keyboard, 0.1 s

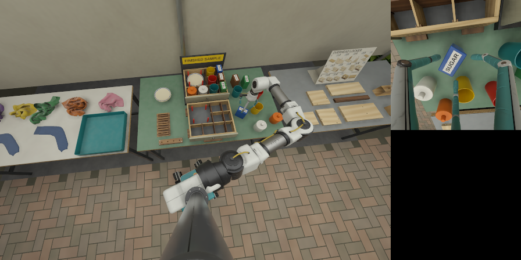R 407 962 572, 0 100 0, 50 0 86, 89, tips 0 -51 199, 44 25 199, -45 26 199. Base. Camera 1082, -1 93 36, 100 1 0

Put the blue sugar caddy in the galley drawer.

> f8
